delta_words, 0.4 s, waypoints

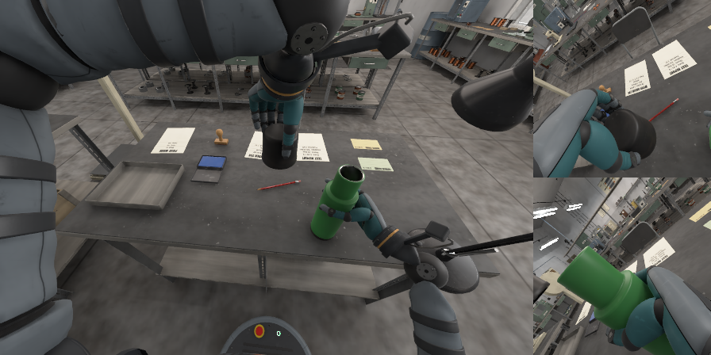R 152 364 266, -93 8 36, 36 0 93, 58, tips 16 15 123, 21 101 126, 4 75 125, -12 85 121, -28 98 106. L 29 204 292, 1 100 0, 16 0 -99, 65, tips 15 -8 125, 21 -87 125, 4 -88 125, -12 -80 122, -28 -83 109. Camera 520, 0 74 68, 100 0 0

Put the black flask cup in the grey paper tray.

R right 0 tipaway 0 close 15t501541489i501487503m500493498r500500500l501497501 L left 105 down 42 away 28 ccw 5 close 15t502455489i499528496m501516497r501504499
